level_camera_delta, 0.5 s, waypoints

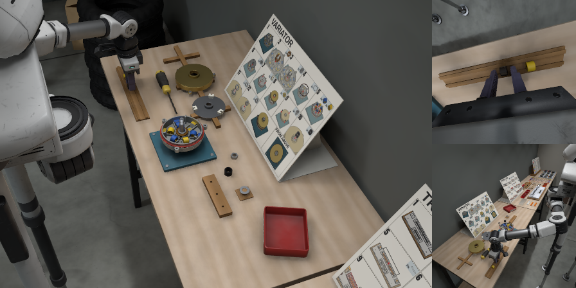R -251 1113 1348, 0 100 0, -35 0 94, 29. Base. Camera 1982, 2 72 70, 100 -3 0

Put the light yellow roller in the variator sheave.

R493463513500503500500 B500500500
